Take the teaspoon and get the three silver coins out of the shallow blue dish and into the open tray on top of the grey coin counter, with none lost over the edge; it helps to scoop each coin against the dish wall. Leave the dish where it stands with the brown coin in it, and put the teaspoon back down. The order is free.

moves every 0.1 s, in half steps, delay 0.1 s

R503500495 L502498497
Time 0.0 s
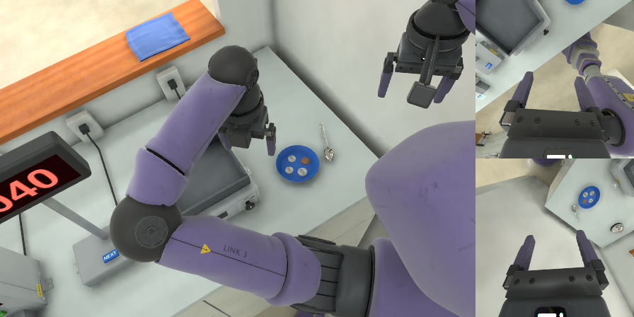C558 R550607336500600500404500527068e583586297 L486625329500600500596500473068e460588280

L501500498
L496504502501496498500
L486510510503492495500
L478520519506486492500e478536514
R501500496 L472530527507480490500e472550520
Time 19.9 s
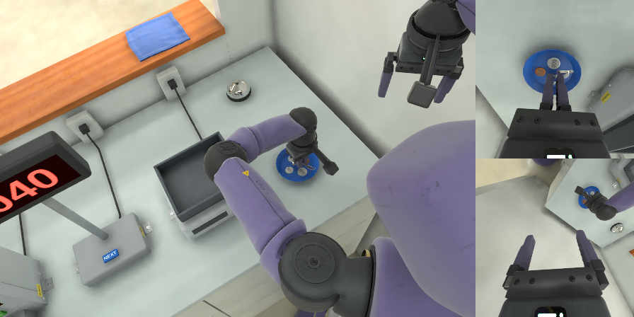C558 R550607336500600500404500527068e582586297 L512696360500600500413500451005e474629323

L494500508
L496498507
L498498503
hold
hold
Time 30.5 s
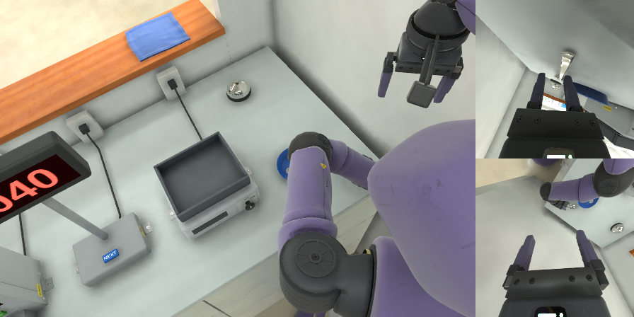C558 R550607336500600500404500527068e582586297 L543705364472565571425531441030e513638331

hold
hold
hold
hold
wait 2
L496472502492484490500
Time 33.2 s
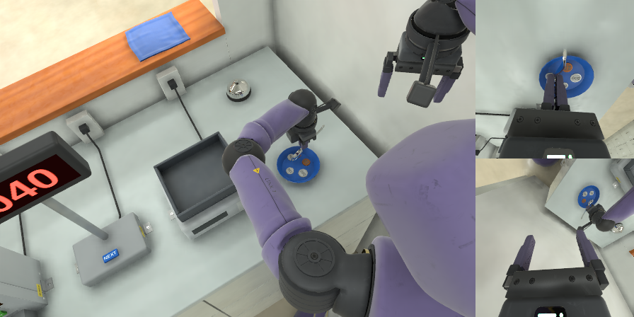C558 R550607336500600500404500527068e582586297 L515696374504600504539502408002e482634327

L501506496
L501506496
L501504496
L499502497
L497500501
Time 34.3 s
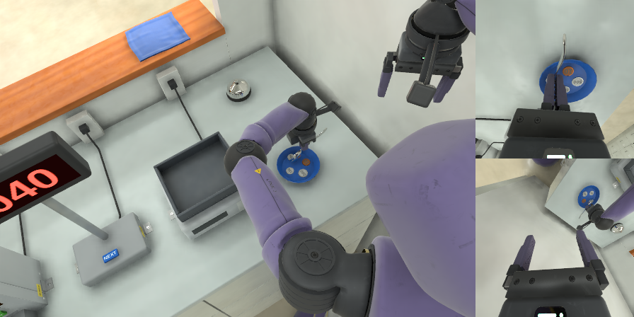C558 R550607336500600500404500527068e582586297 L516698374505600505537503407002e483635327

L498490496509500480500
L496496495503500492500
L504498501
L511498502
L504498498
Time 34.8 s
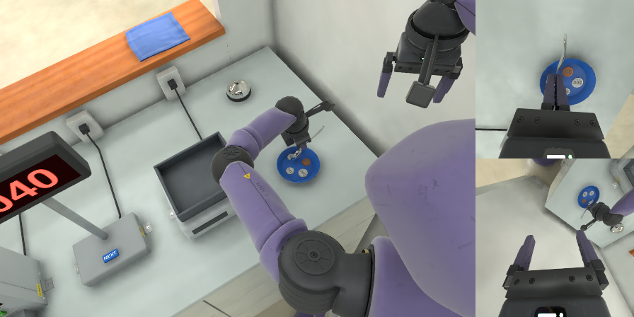C558 R550607336500600500404500527068e583585297 L515697375519598510537503407002e477634324

L493498493
L498498496
L507496500
L504498498
L494498494
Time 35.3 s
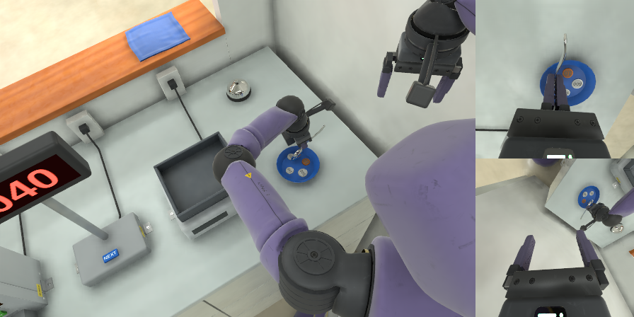C558 R550607336500600500404500527068e583585297 L516697375519598510536503407002e478634324

L498498496
L507498500
L504498498
L494498494
L498498496
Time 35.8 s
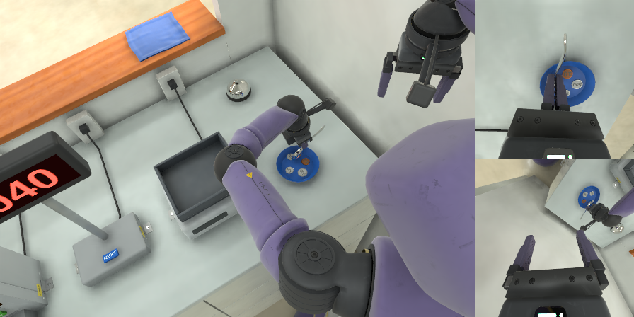C558 R550607336500600500404500527068e583585297 L516697375519598510537503407002e478635324

L507498500
L504498498
L494498494
L499498497
L506498502
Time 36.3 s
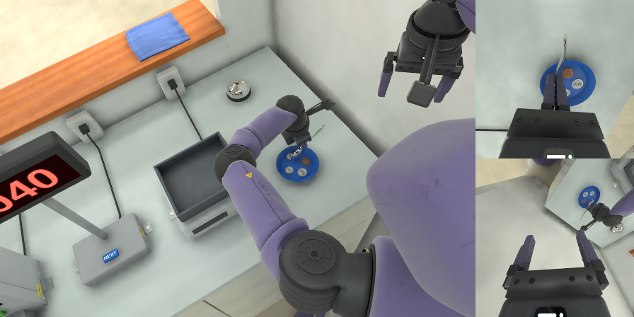C558 R550607336500600500404500527068e583585297 L515697375519598510536503407002e477635324

L506498499
L501498496
hold
L499498494
hold
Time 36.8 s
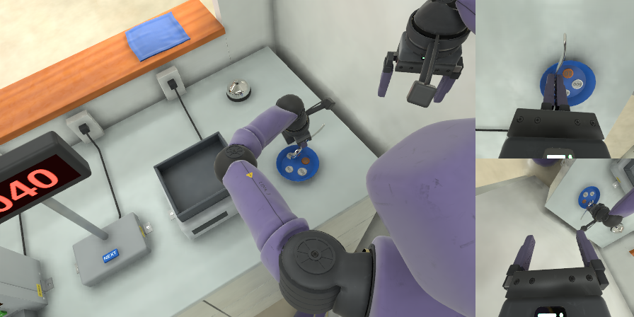C558 R550607336500600500404500527068e583585297 L515697376519598510537503407002e478635324

hold
L502498494509500504500
L502498489520500509500
L502498489522500510500
L502498489521500512500
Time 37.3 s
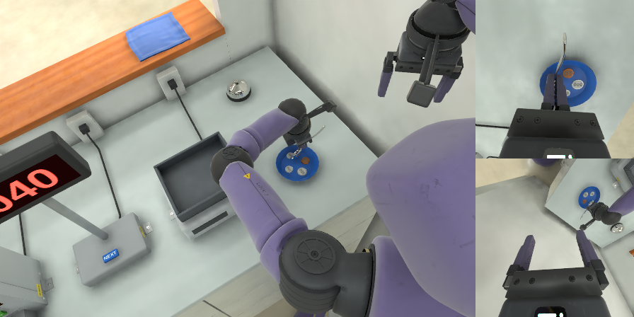C558 R550607336500600500404500527068e583585297 L515697375515597518536511408002e476634323

L504498491521500512500
L504500491522500510500
L503500492522500510500
L503500492519500511500
L502500494513500506500
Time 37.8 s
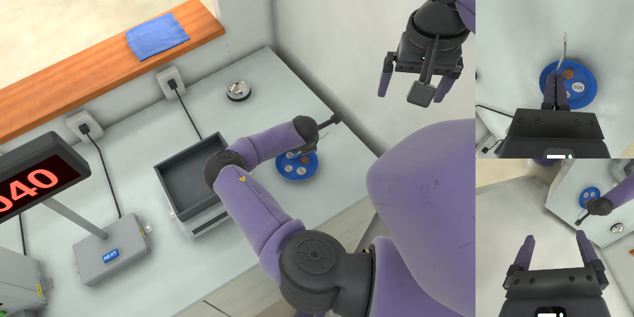C558 R550607336500600500404500527068e583585297 L516697374505592538534534412002e473634321

hold
hold
L503500492513500509500
L505502489526500515500
L506504487532500517500
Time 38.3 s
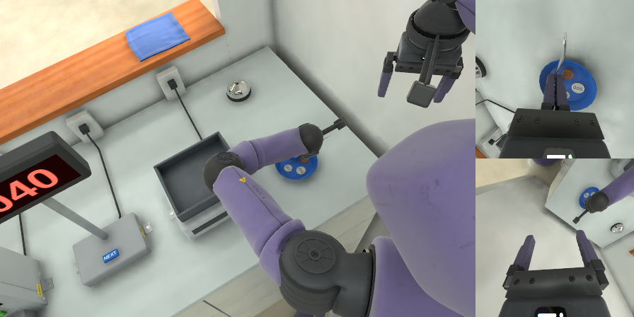C558 R550607336500600500404500527068e583585297 L516697373500588547532544416002e473635321

L506504487533500515500
L507504490533500515500e517518507
L506504492532500517500
L504502493530500516500
L504500493529500515500
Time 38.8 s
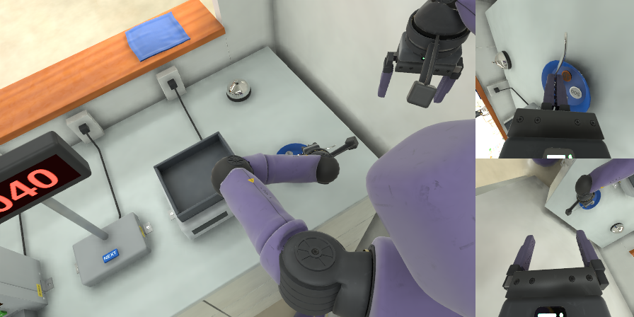C558 R550607336500600500404500527068e582586297 L517699371487569571522572434002e476640322

L502500494529500515500
L502500494527500513500
L502500497525500512500
L502500497524500511500
L501500496514500507500
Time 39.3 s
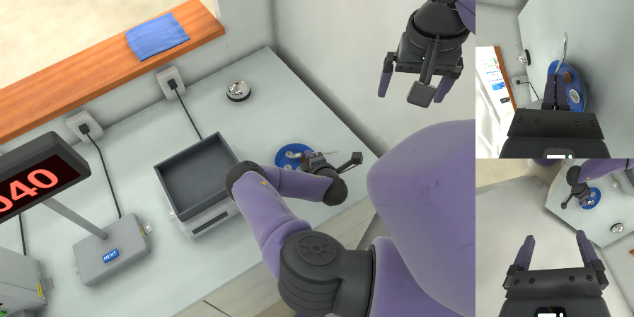C558 R550607336500600500404500527068e582586297 L518699370480546587511589456002e481647322

hold
hold
hold
hold
L500498500
hold
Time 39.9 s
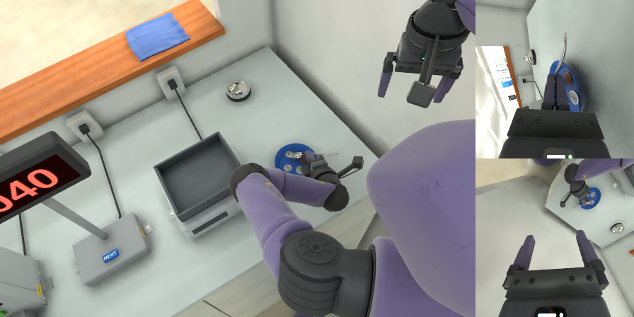C558 R550607336500600500404500527068e582586297 L518700370478540589509592461002e483649322

hold
L501498498502500501500
hold
hold
L500492500479496488500
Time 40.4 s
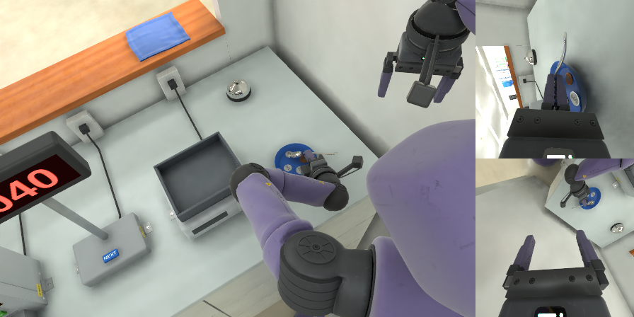C558 R550607336500600500404500527068e582586297 L518700370478539589508592462002e483649322

L498484506458490477500
L499482509451490472500
L499484509450490471500
L495488511451490469500e482458502
L492490512454490469500
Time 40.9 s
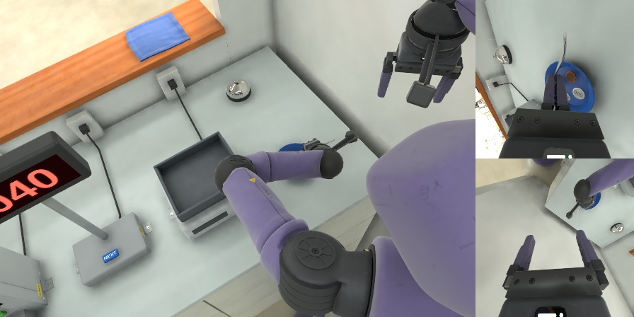C558 R550607336500600500404500527068e582586297 L517697373485575564532565431002e477640322

L491492513454490469500
L491494513454488469500
L492494512455488467500
L492496512455490467500
L489500512456490465500
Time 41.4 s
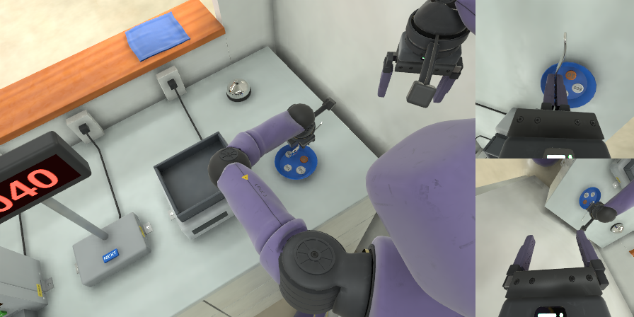C558 R550607336500600500404500527068e583585297 L514695378508596525553517417002e475634323

L488506511459490465500
L492506509469494474500
L496502502481496485500
L498500496493498493500
hold
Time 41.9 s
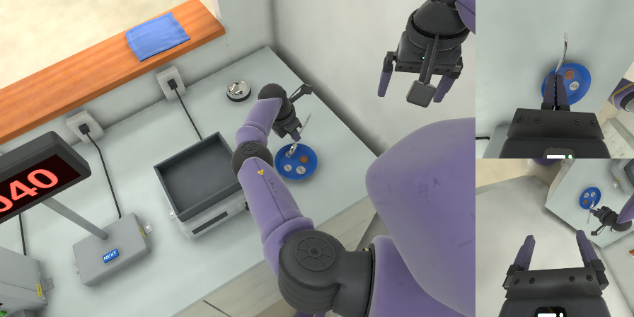C558 R550607336500600500404500527068e583585297 L511697381531595498558479421002e486638328

L500496493500500500500
hold
hold
L502498494
hold
L504498493499500502500
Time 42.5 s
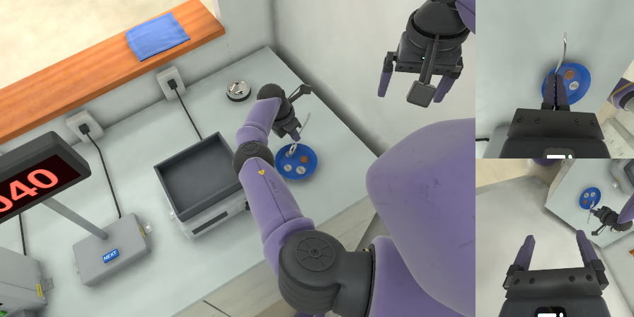C558 R550607336500600500404500527068e583585297 L511697381532595498558479421002e486638328

L508498491498502506500
L509498489500502507500
L507502490501502506500
L503504492
L502502494502500501500
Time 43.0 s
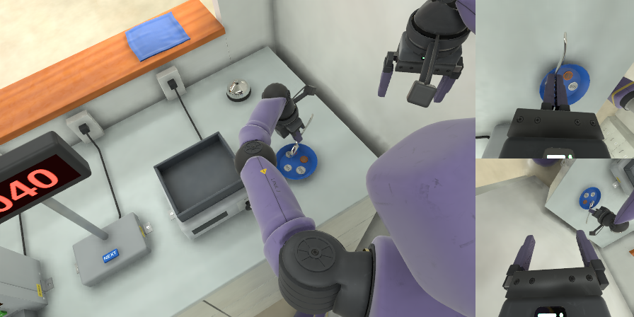C558 R550607336500600500404500527068e583585297 L513698381528596497558481421002e487638328

L499500494
L494498494
L496498495
L506498499
L506498499
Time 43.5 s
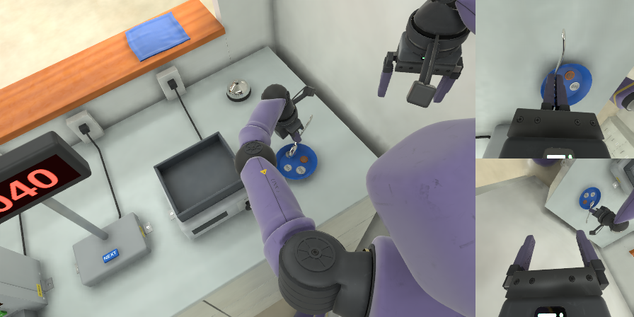C558 R550607336500600500404500527068e583585297 L512698381527596497558481420002e487638328

L498498492
L497498491
L502498497
hold
L500496493
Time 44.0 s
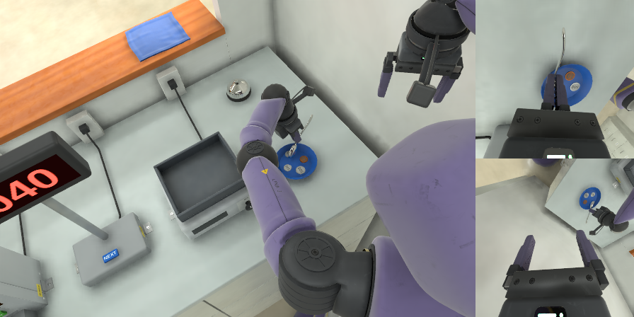C558 R550607336500600500404500527068e583585297 L512698381527596497558481421002e489639328

hold
L504498498
L506498499502500501500
L502496494505500503500
L499496490510500507500
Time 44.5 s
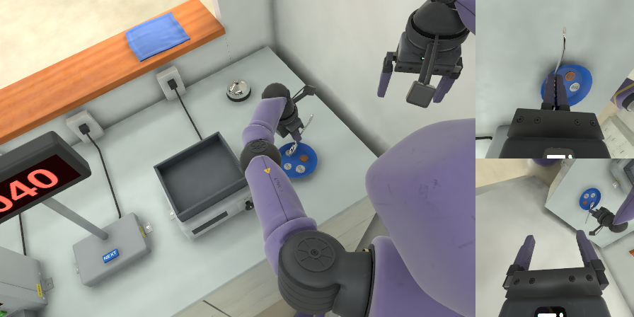C558 R550607336500600500404500527068e583585297 L512698382527596497558482420002e490639329

L501496488514500512500
L502496489516500516500
L506496492517500514500
L504496493512500511500
L502496494
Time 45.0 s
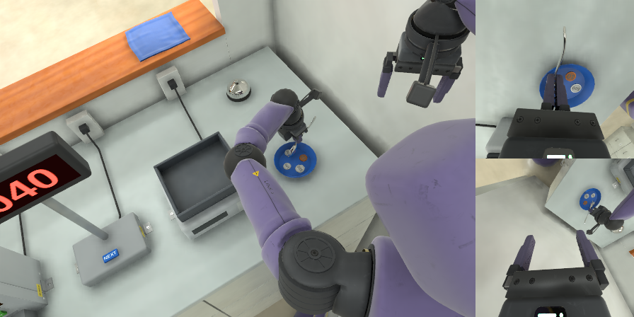C558 R550607336500600500404500527068e583585297 L512698381516598510559499419002e482637326

hold
hold
hold
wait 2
L502496494502500501500
hold
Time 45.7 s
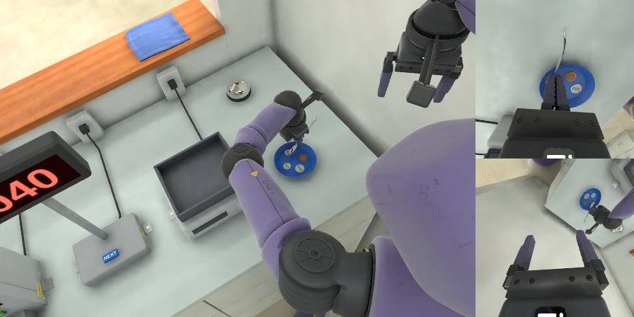C558 R550607336500600500404500527068e583585297 L512698381514598512559501419002e481636326

hold
hold
R501520503500524500460e498506503
R500542514502550501460e503512509
R498554521503564502460e507518514 L501496496
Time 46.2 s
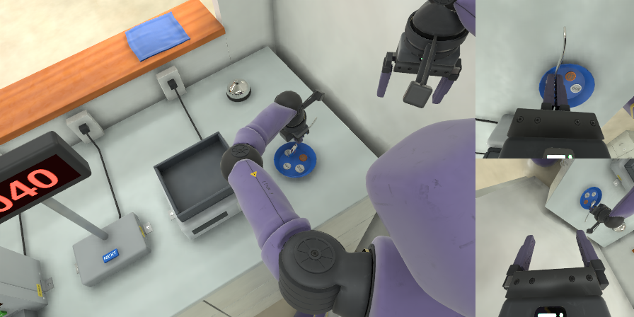C558 R550609336500600500406500534068e583585297 L513698380513598512559502419002e481636326

R495558521502572504460e504520515
R492564523504580505460 L501496496498500499500
R489568524504588508466
R486572524505596511500 L501496496499500497500
R483576525505600513500
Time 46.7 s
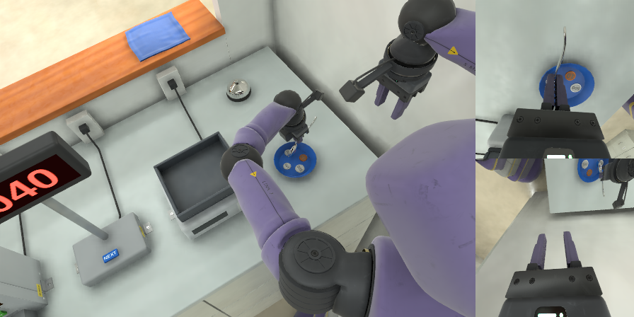C558 R548626344497600503453496588028e586590301 L512697380514598512559501419002e481636326

R480578525505604518500 L501498496498500499500
R477578523504606519500 L501498496498500499500
R474580524503606524500
R473580523503606528500 L499498497499500497500
R469578520500606532500
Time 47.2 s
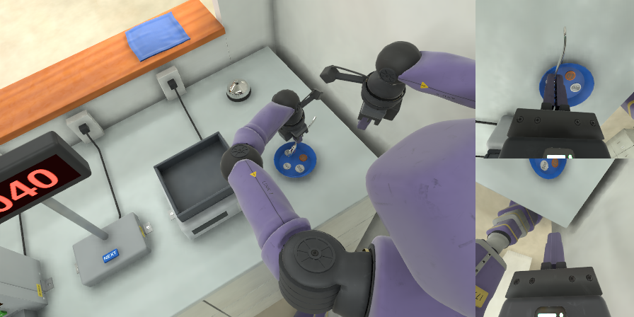C558 R541648352488599512550495587000e586597305 L512697380516598511559499419002e481636326

R468576519500604536500 L501498496498500499500
R469572518499598538500 L501496496498500499500
R468570515497592541500e493550517
R468568515497584544500e503566521 L501498496499500497500
R469564513497576544500e500568517 L501498496
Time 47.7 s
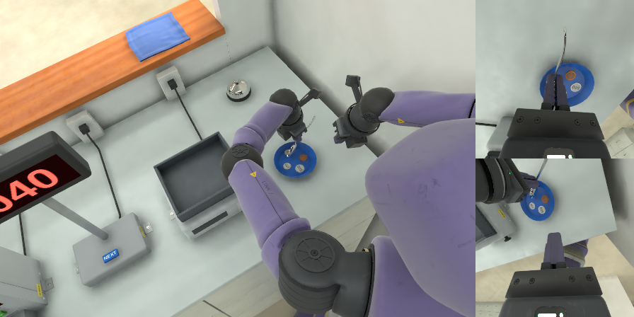C558 R532670358474593527597524508000e583606309 L512697381518598510559497419002e481637326

R471558512495568543500e498570513 L501498496498500499500
R472554510495558543500e497570508 L501496496498500499500
R473550511502542537500e492566504 L501496496
R477544509507526529500e489562502
R481540507511512519500e492562497
